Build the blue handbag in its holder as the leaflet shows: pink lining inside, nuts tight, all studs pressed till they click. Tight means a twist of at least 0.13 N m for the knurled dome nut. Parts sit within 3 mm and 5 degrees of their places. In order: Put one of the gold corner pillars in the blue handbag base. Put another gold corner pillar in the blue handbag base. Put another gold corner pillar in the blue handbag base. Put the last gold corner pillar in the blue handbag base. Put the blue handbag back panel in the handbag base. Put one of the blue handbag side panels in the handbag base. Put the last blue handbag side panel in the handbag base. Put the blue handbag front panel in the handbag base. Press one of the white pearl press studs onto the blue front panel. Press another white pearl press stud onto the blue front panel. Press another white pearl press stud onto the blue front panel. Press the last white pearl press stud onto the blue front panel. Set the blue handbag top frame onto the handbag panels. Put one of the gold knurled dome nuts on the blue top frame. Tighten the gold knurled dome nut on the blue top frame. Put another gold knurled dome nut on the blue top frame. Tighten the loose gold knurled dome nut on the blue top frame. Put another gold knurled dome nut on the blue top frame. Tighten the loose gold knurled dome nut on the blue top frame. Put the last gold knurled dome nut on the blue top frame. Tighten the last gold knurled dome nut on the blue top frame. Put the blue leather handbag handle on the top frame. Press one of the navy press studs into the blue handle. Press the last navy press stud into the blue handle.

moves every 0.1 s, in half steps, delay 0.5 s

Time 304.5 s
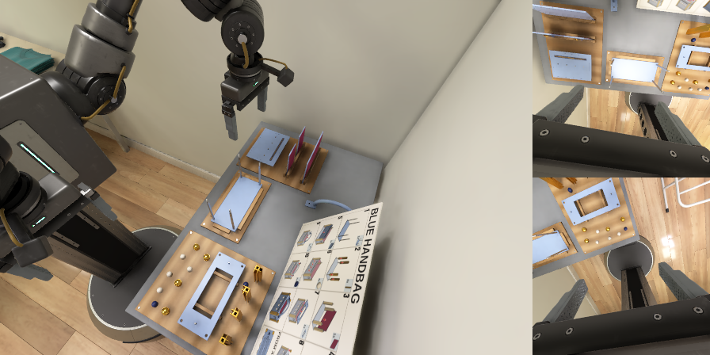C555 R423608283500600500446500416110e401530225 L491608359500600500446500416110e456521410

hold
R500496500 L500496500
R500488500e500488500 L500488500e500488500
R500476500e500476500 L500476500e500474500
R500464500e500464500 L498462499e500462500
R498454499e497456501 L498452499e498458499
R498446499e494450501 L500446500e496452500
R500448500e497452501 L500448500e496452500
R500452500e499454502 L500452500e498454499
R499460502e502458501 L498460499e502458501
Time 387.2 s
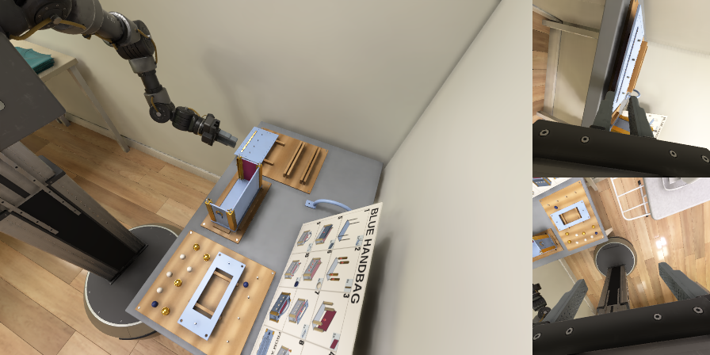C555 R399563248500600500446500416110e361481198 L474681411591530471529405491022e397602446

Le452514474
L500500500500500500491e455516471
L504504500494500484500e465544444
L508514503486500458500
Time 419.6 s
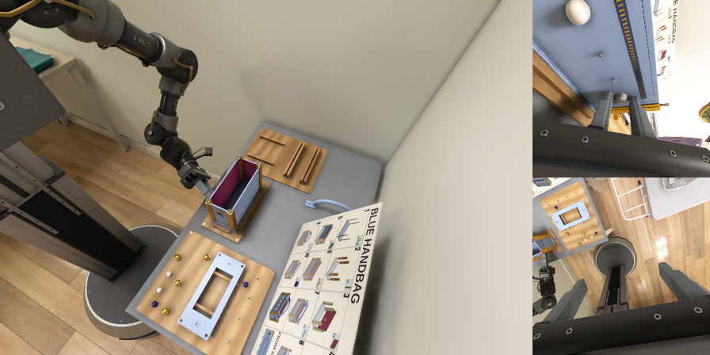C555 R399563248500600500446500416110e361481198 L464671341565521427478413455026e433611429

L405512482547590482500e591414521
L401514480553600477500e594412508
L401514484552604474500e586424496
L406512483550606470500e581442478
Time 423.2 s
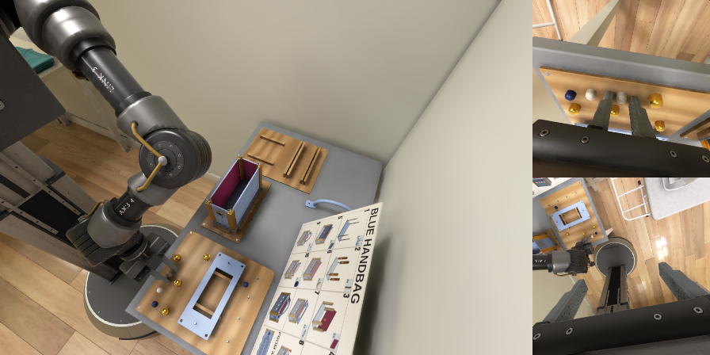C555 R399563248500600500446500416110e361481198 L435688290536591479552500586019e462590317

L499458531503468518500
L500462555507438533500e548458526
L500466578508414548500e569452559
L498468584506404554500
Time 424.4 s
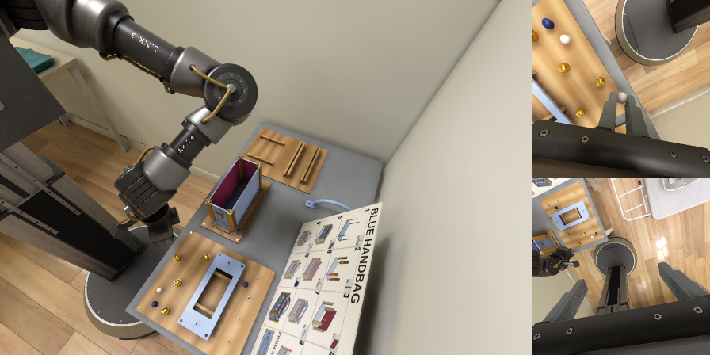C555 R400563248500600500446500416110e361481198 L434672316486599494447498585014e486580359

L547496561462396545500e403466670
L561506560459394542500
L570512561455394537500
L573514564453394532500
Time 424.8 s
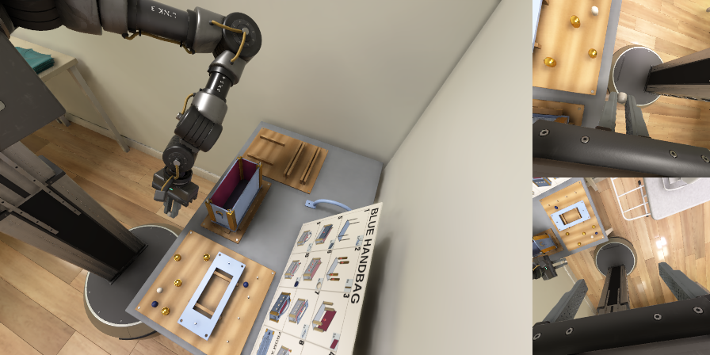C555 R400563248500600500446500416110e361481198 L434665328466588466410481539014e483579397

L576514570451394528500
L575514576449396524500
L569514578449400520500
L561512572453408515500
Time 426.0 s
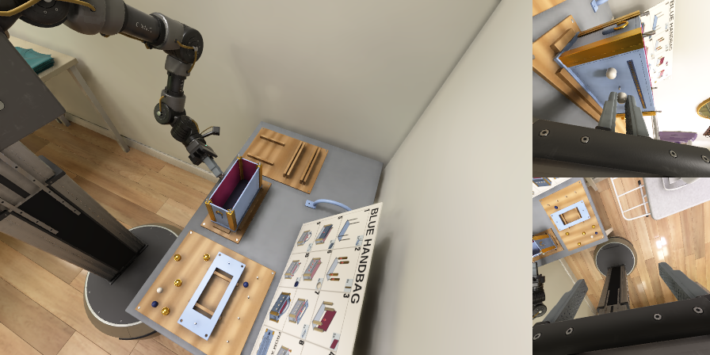C555 R399563248500600500446500416110e361481198 L466668362564522426478413455014e438599438

L510508478e491510496
L513510473
L513510475
L514506483
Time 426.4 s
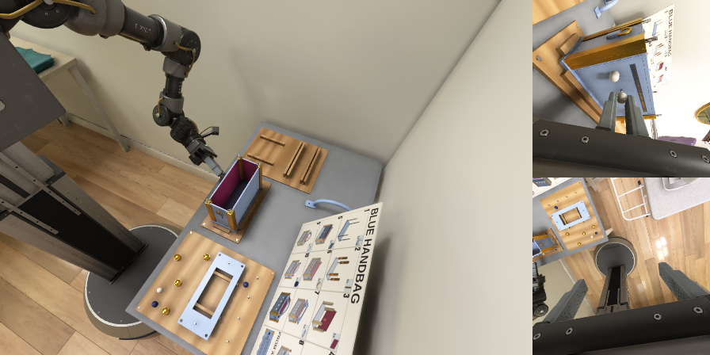C555 R399563248500600500446500416110e361481198 L467669363565521427478413455014e435601438

L512502489
L509500494
L509500494
L508500495
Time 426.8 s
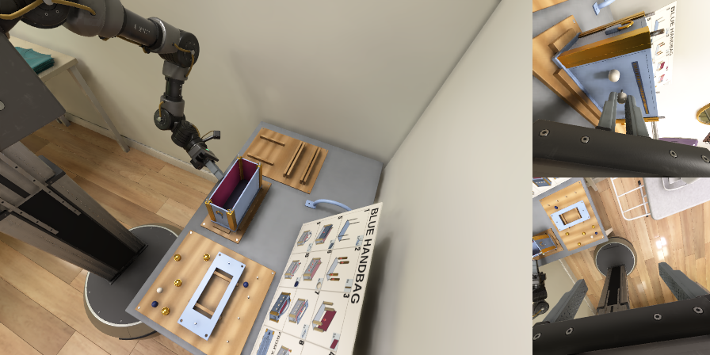C555 R399563248500600500446500416110e361481198 L469670359565521427478413455014e434602437

L509500496
hold
L506500499
L504500498
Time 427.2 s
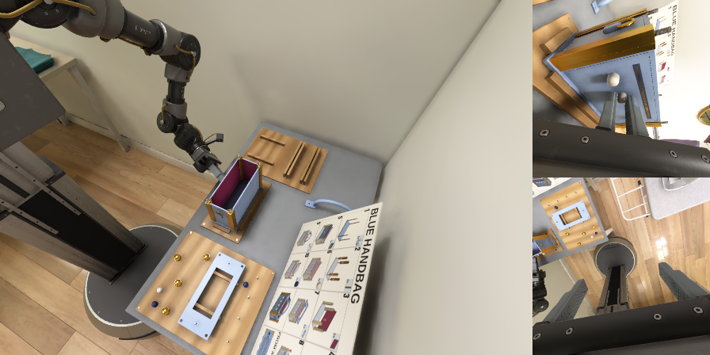C555 R399563248500600500446500416110e361481198 L471671357565521427478413455014e435603436

hold
hold
hold
hold
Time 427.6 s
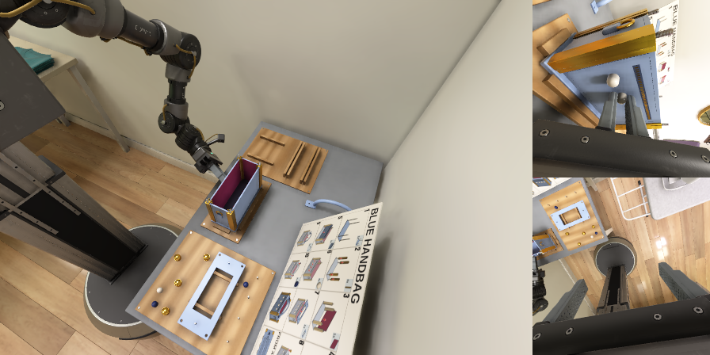C555 R399563248500600500446500416110e361481198 L472671356565521427478413455014e436603436

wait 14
L499500502
L495500504
L495500504
hold
hold
hold
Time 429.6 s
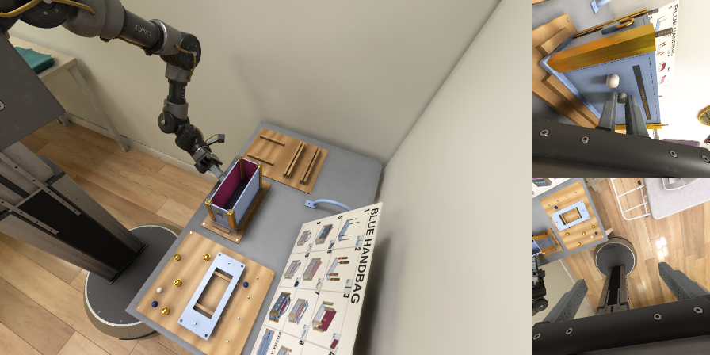C555 R399563248500600500446500416110e361481198 L472671356565521427478413455014e436603436

hold
L498500499500500500514
L498500499500500500512
hold
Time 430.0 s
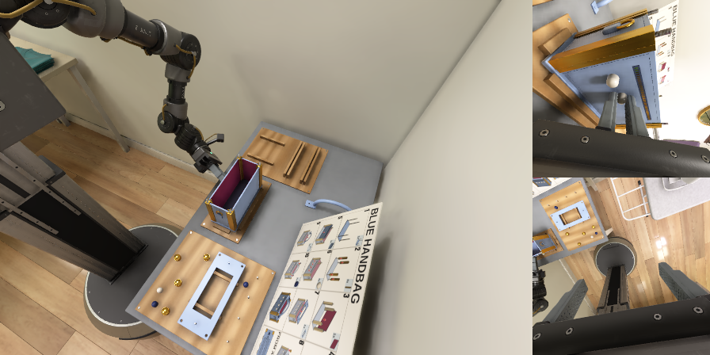C555 R399563248500600500446500416110e361481198 L472671357565521427478413455014e435603436

hold
hold
hold
L490500505
L473500513
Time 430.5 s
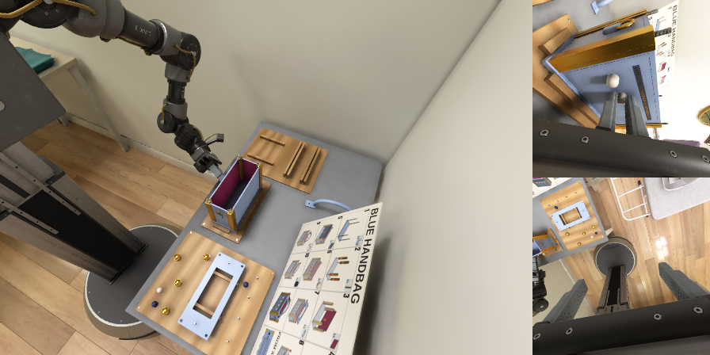C555 R399563248500600500446500416110e361481198 L471671357565521427478413455014e435603436

L449496510508516498500
L426488493520544494500
L411480476534572488500
L401476462544594483500
L396472459547606478500
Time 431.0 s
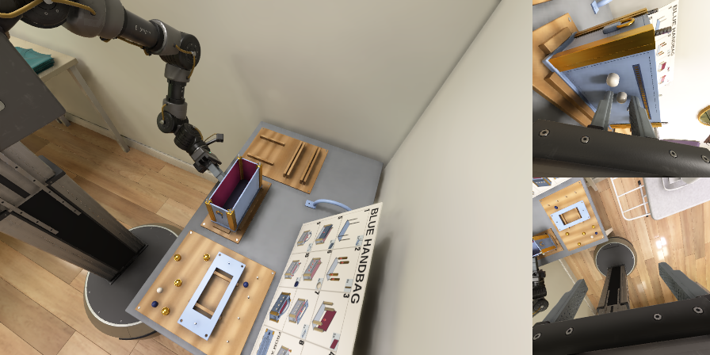C555 R400563248500600500446500416110e361481198 L470671357565521427478413455026e434603436

L393470463545610474500
L396472466543610470500
L403478466539612465500
L422488459535614461500e569500440
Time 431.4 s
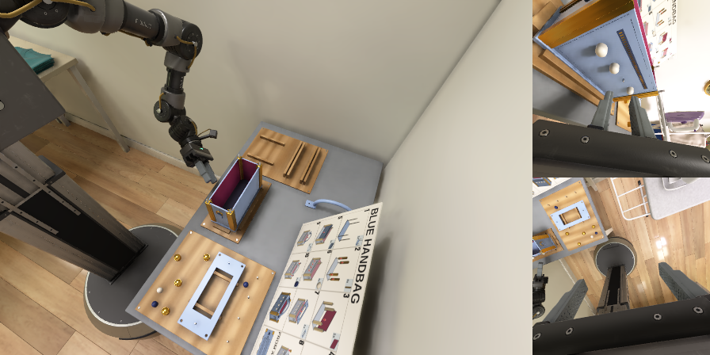C555 R399563248500600500446500416110e361481198 L457669356545529416463420452026e439594441

L448504448532614457500
L479518437529612452500
L497526427524610451500
L507528419519610448500e595552259
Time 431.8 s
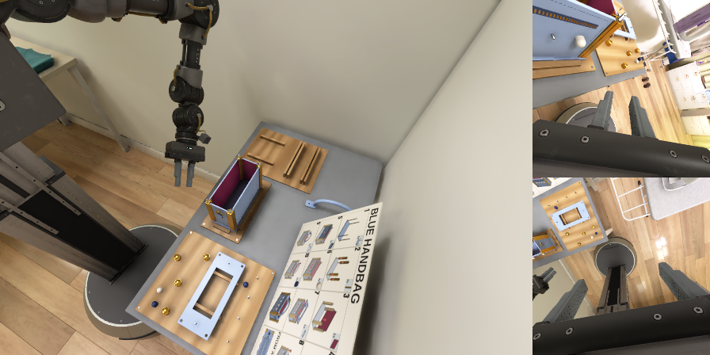C555 R399563248500600500446500416110e361481198 L434663347484557419418447479026e456574441

L512530415514610445500e571532237
L516528413508610443500
L515526410503610443500e508498246
L517526406496610443500e481486267
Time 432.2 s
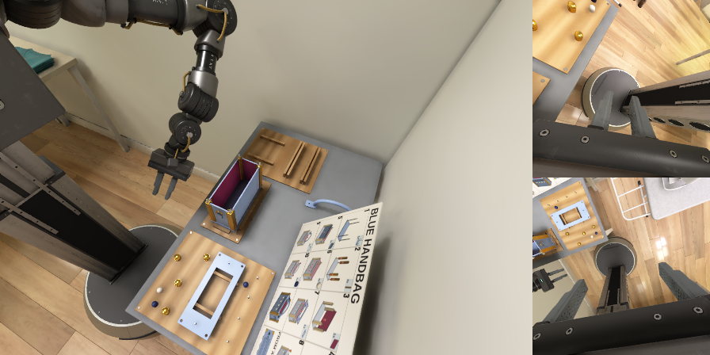C555 R399563248500600500446500416110e361481198 L424665336456580458412473539026e474584414

L519526400491610444500
L517524399485608445500
L515522395479608448500
L510518395474606452500
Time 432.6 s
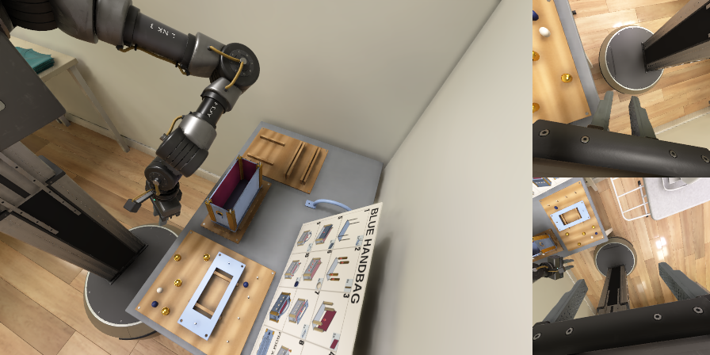C555 R400563248500600500446500416110e361481198 L426671320471596494457493590026e483589364

L509516401473598457500e475502458
L506514416475582465500e493496481
L506508439480558475500
L505504463487534487500
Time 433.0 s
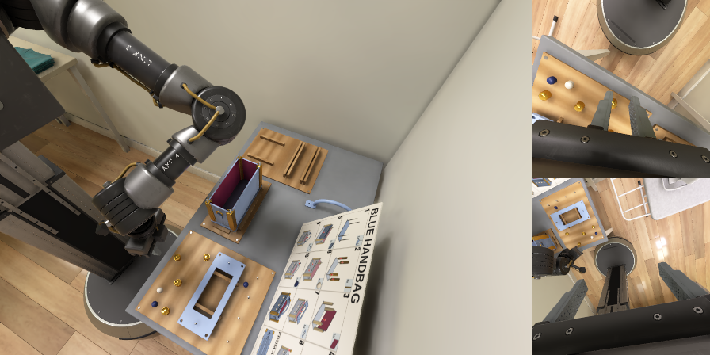C555 R399563248500600500446500416110e361481198 L429676303502600497521503598026e476588337

L502500482492516495500
hold
hold
hold
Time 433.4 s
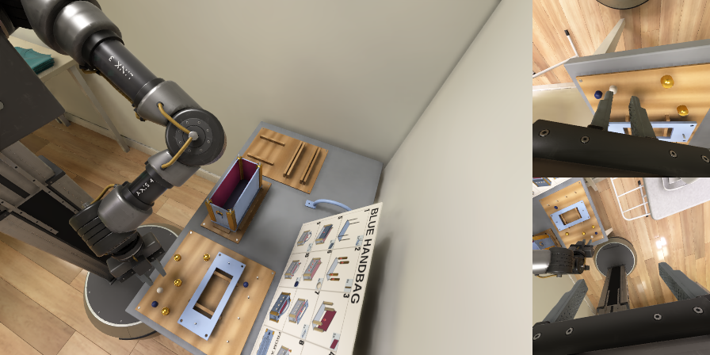C555 R399563248500600500446500416110e361481198 L431680282520593470582501558026e471588326

hold
L500514500
L500530500
L499540502
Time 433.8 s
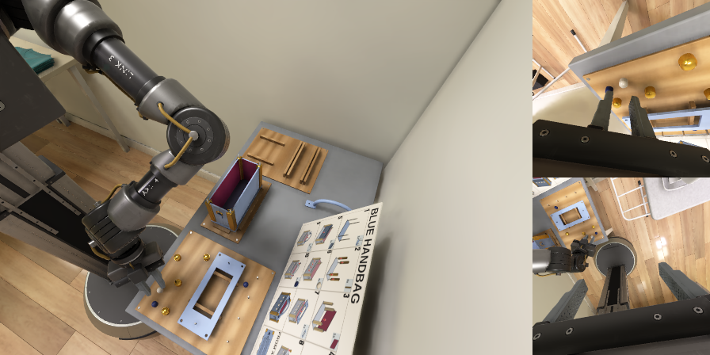C555 R399563248500600500446500416110e361481198 L431680279520591463587500548026e471587327

L499538502
L500524500500500500500
L500508500500500500474
hold
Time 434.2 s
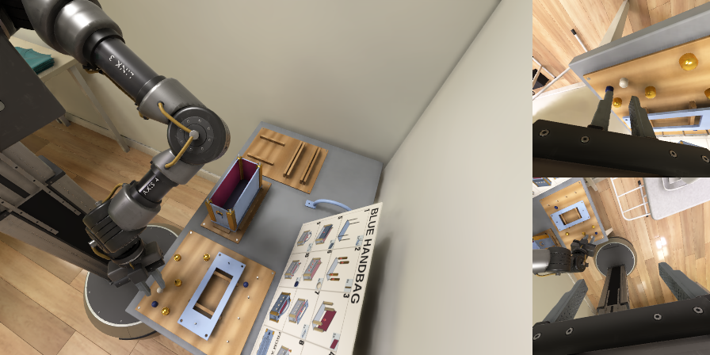C555 R399563248500600500446500416110e361481198 L431681278520591463587500549026e471587327

hold
hold
hold
hold
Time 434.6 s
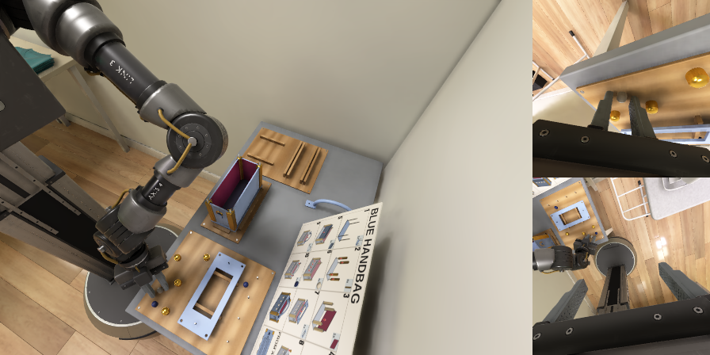C555 R399563248500600500446500416110e361481198 L431688279520591463587500549026e470591328

L500496500
L499480502
L500464507503494502500
L502462527511468512500e500498500
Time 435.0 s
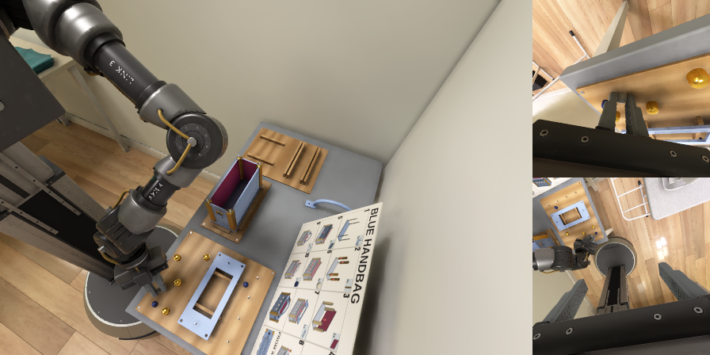C555 R399563248500600500446500416110e361481198 L431688279520591463587500549014e470591328

L505466548519440522500e495504497
L503470569524418532500e503486492
L503472580527402539500
L500470585527394546500
L497470586524392548500
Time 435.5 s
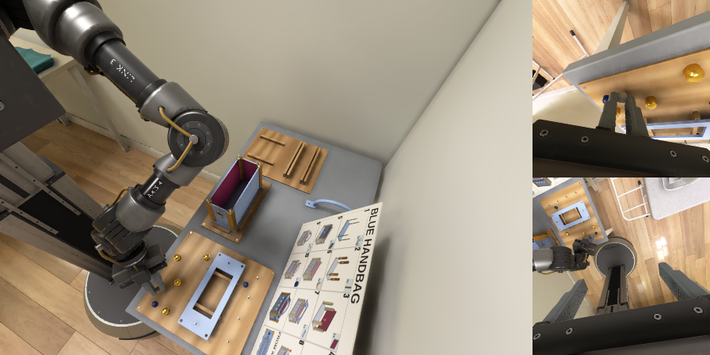C555 R399563248500600500446500416110e361481198 L431684279520591464587501550013e471590328

L497468583519392552500
L494466579513392554500
L495464575505392555500
L495462571500392555500
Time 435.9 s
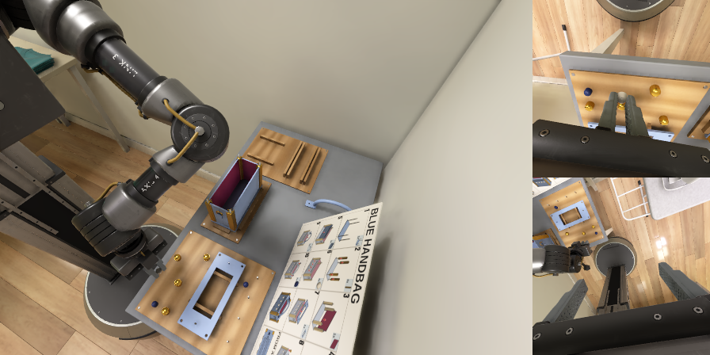C555 R399563248500600500446500416110e361481198 L431678291513598486550505586013e472588329

L500466564494394553500
L506472561489394555500e465486729
L518482557483392553500e438478726
L532490554478392550500e416472705
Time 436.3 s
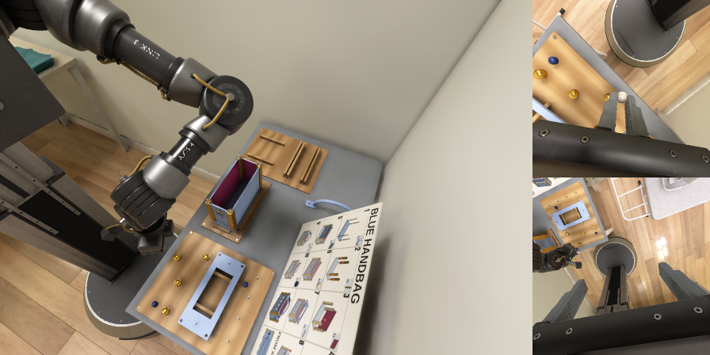C555 R399563248500600500446500416110e361481198 L431671307483599498478498597013e481587352

L546502554473390547500e405468679
L558508554468390543500
L565512554465392539500
L568512558461392535500
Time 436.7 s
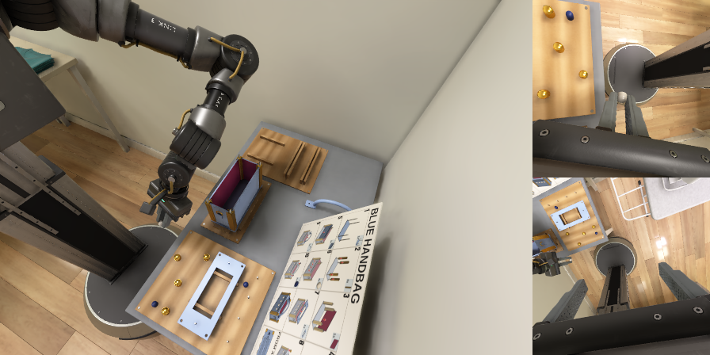C555 R399563248500600500446500416110e361481198 L431664322457584468417477551013e478586405

L572512562459390531500
L570512569455390526500
L567510569455394521500
L562510570456400517500e401594496
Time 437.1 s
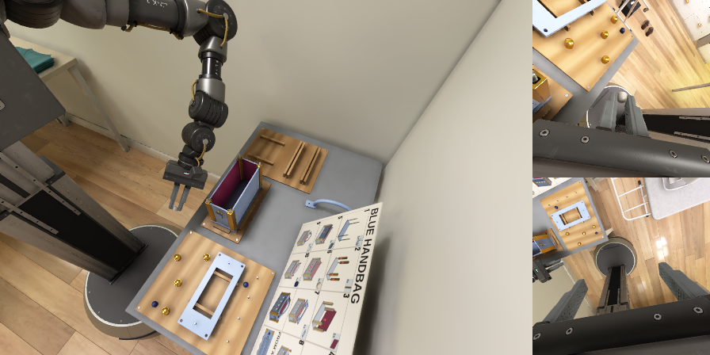C555 R399563248500600500446500416110e361481198 L438664331469565431411454497013e464581429

L548508559465420511500
L531508544473442504500
L518504524485468502500
L508502510494486501500
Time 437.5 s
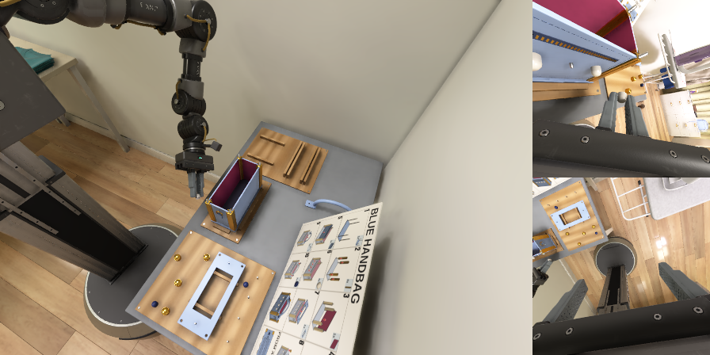C555 R399563248500600500446500416110e361481198 L454667344525537411448427455013e443591441

hold
hold
hold
L505506489
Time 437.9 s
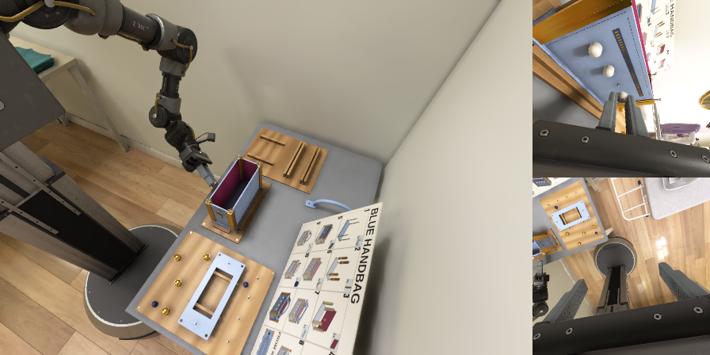C555 R399563248500600500446500416110e361481198 L462668354561523424475415454013e431602439

L510510478
L514512471
L513510473
L512506481
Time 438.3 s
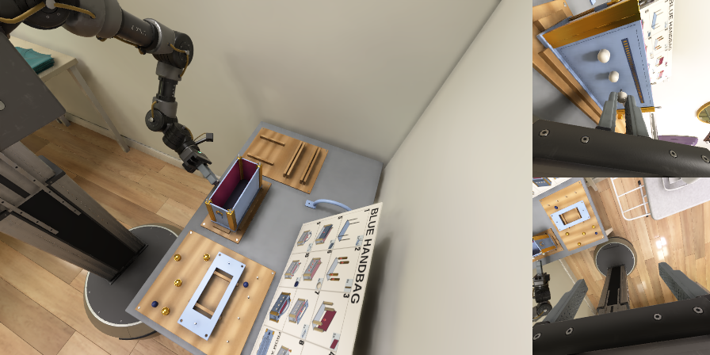C555 R399563248500600500446500416110e361481198 L463668355565521428478413455013e429604438

L508502491
L510500495
L510500495
L510500495
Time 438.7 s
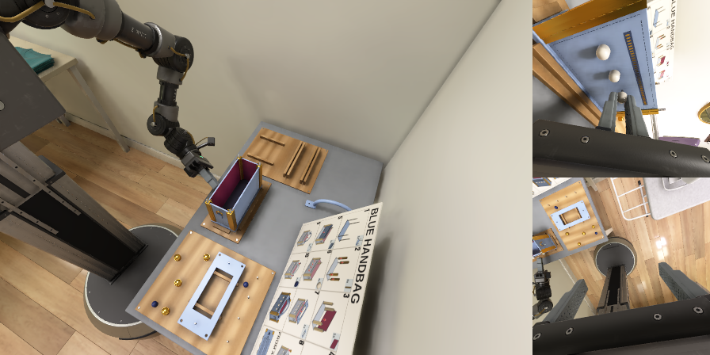C555 R399563248500600500446500416110e361481198 L465670351566521428478413455013e429606436

L508500495
L508500495
L507500497
hold
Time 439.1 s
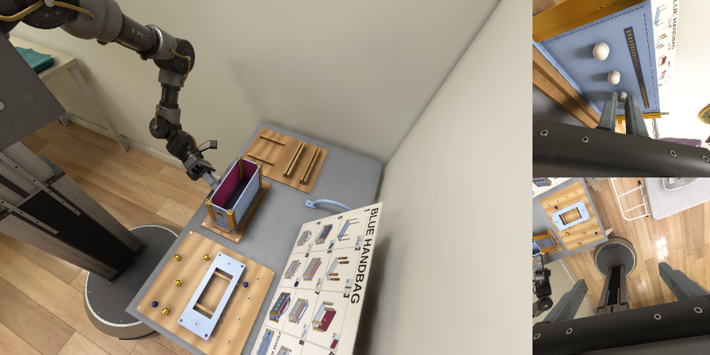C555 R399563248500600500446500416110e361481198 L467671349566521428478413455013e430607435

hold
hold
hold
hold
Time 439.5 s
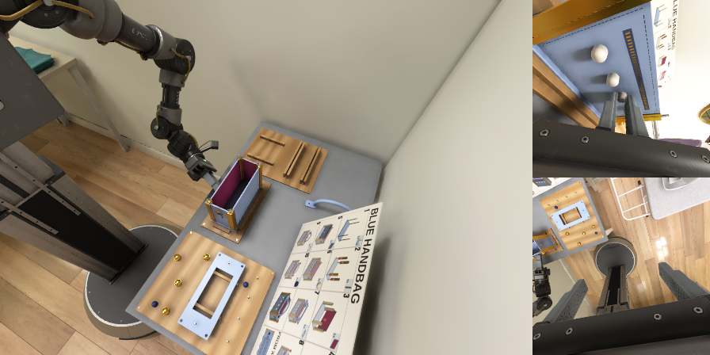C555 R399563248500600500446500416110e361481198 L468671348565521427478413455013e431607434

hold
hold
hold
hold
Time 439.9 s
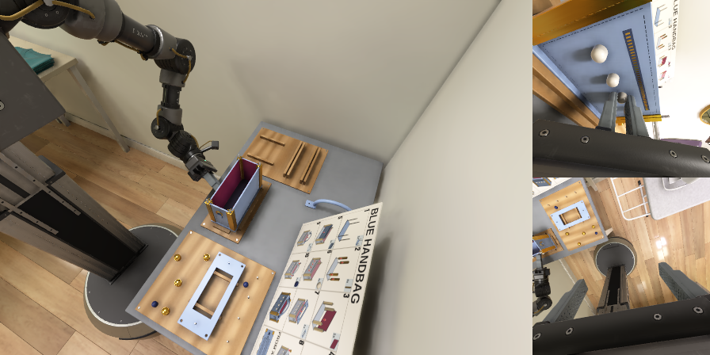C555 R399563248500600500446500416110e361481198 L468671348565522427478413455013e431607434

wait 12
L497500501
L493500503
hold
L496500502
hold
hold
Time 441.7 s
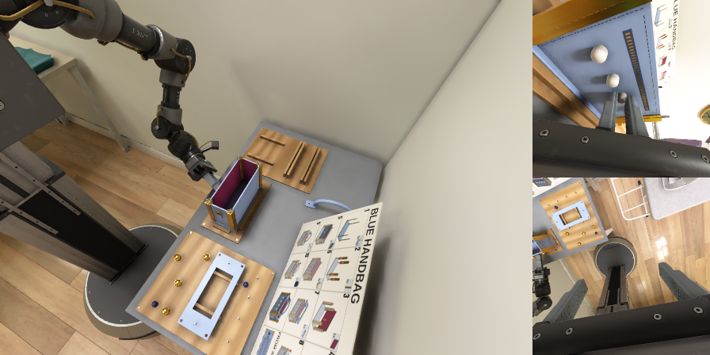C555 R399563248500600500446500416110e361481198 L468671348565522427478413455013e431607434

hold
hold
L499500502500500500515
L499500502500500500512
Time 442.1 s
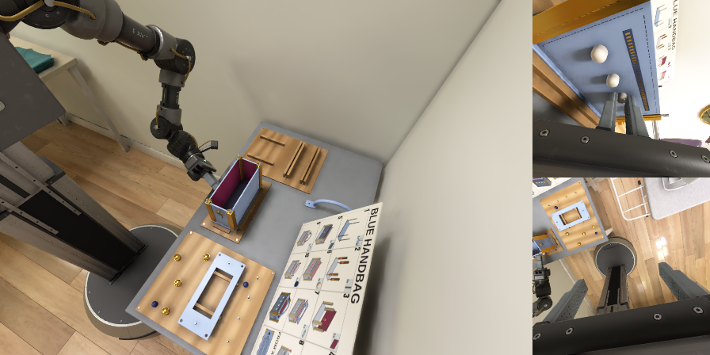C555 R399563248500600500446500416110e361481198 L467671348565521428478413455013e430607435

hold
hold
L491500504
L474500512
L464478515500500500509
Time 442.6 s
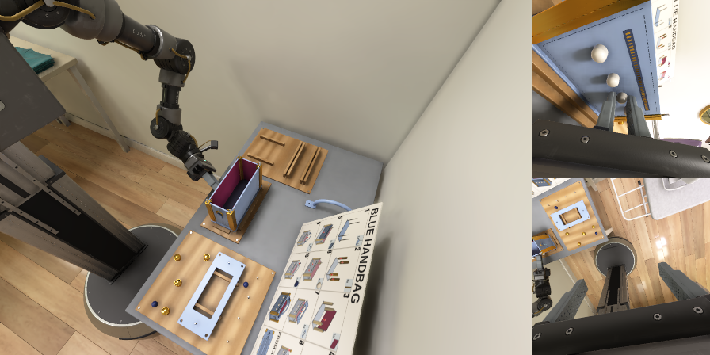C555 R399563248500600500446500416110e361481198 L467671349565522427478413455024e430607435

L467438514e506466528
L480402506501500498518e527444536
L492384497504504498500
L502392475510514495508
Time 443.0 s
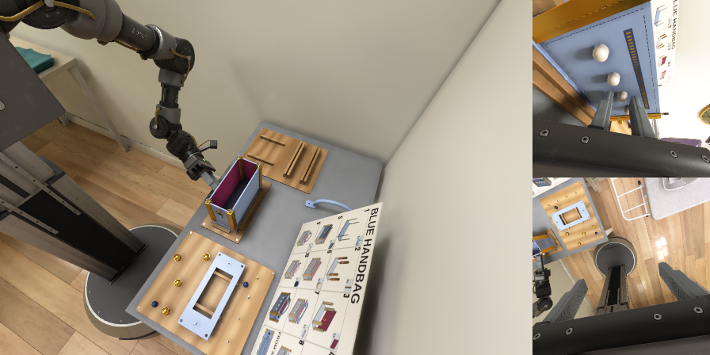C555 R400563248500600500446500416110e361481198 L465671350565522427478413455025e429607435

L504414446523530491500
L505448411536548485506
L504480382551566480500
L505500373556574479507
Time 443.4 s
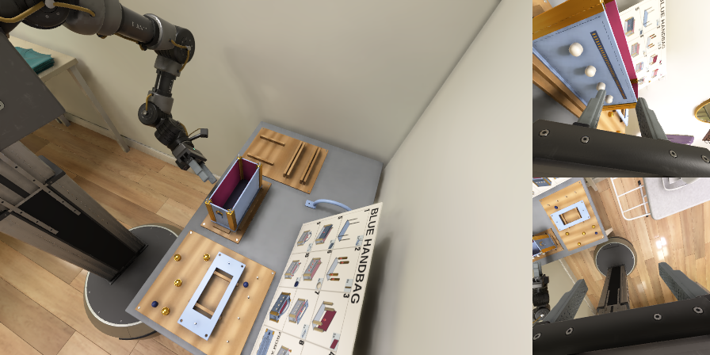C555 R399563248500600500446500416110e361481198 L460658351565522428478414454047e431601440

L506508383555570478500
L505510396552566479506
L506510402551564480500
L508512406552564479500e611498364
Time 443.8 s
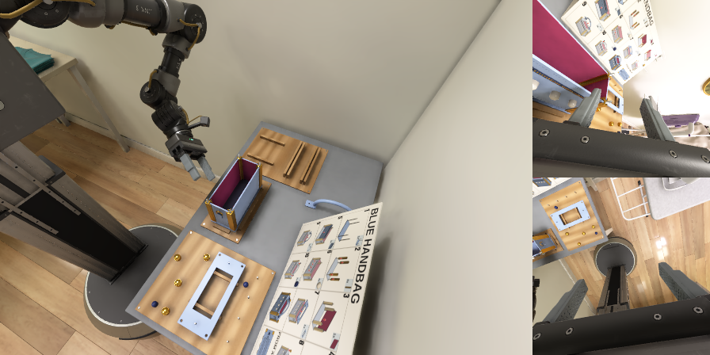C555 R399563248500600500446500416110e361481198 L461643338549532419460426446061e442588444

L512524408555564478509e616494327
L515544405559570474500
L518566409565576473509
L516588415568580472500
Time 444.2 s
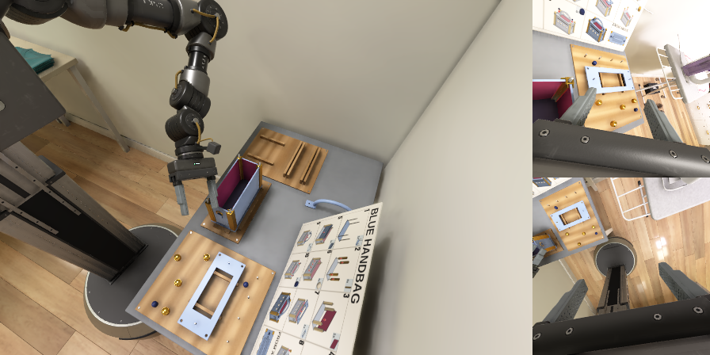C555 R399563248500600500446500416110e361481198 L462645312513561422422457454074e464584428

L514598426565576473509
L512596437559570474500
L512580448551560476500
L512556463536544480500
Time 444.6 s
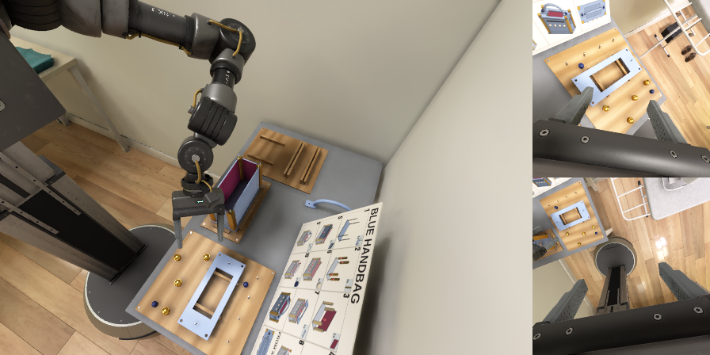C555 R400563248500600500446500416110e361481198 L463651296496582444404482480090e480584402

L508532477522526488500
L506514490512512493500
hold
hold
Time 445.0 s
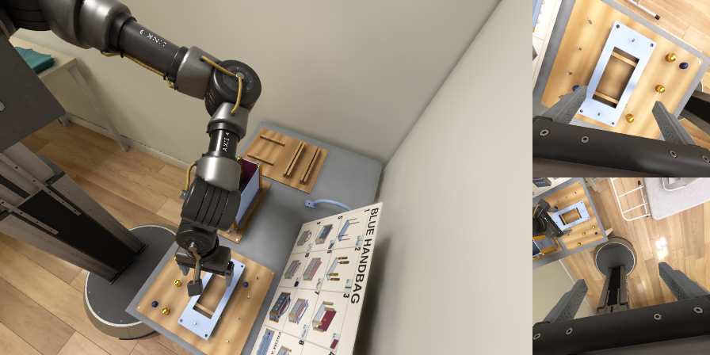C555 R399563248500600500446500416110e361481198 L466670282494599486404498528101e484583354

hold
L500518500
L500538500
L502550501
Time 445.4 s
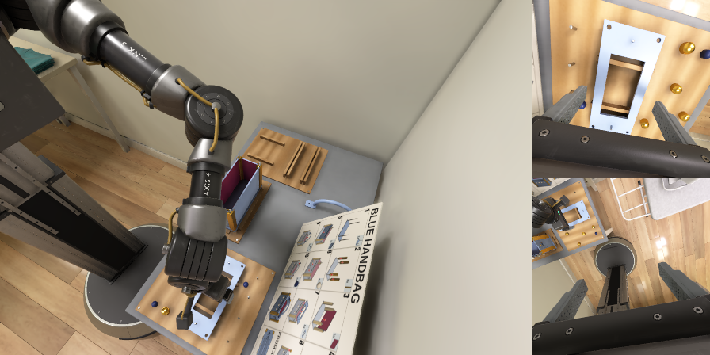C555 R399563248500600500446500416110e361481198 L468677278500600500410499544101e477583332

L502546501e485518493
L500528500
L500510500498500499460
L500500500498500499460
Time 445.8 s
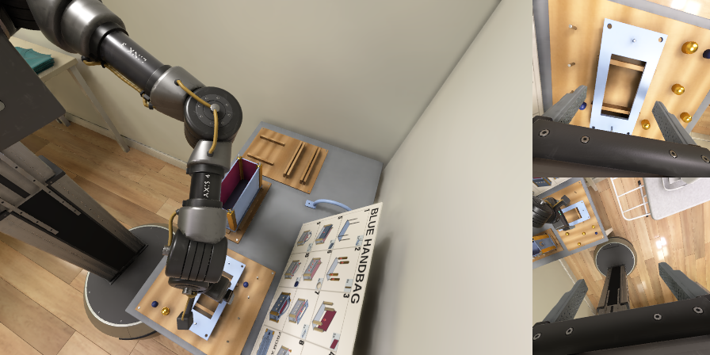C555 R399563248500600500446500416110e361481198 L468679278500600501410500544101e476583332

L501500503500500500460
L500500500500500500460
L500500500500500500490
L500500500500500500490
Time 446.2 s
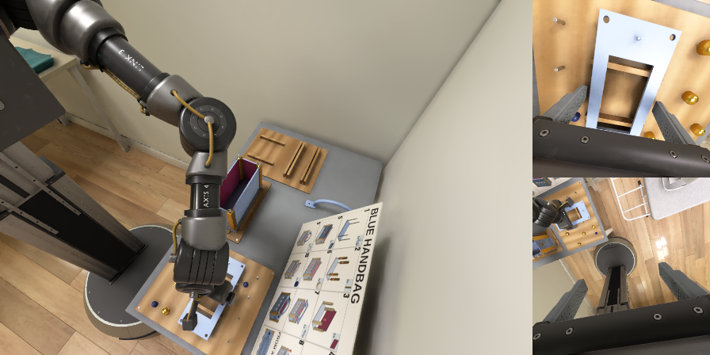C555 R399563248500600500446500416110e361481198 L468686278500600500410500544101e473587330

L500498500500500500490
L500482500
L500462504
L503432521
L506412539e547442542
